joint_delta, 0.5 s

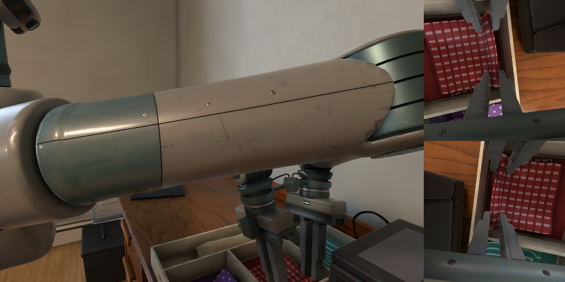R joints 107 36 -124 94 -76 80 56, 606 -294 43, -16 -18 -97, 6 98 -19, 17. L joints 86 -12 -93 85 76 -75 97, 508 -287 42, 14 -24 -96, -6 -97 24, 17. Torso joints 580. Base. Camera 158 -584 423, 52 84 -18, 85 -52 2

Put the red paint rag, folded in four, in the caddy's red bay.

R506501503501504507499500 L506502506503505494500500 B500500500
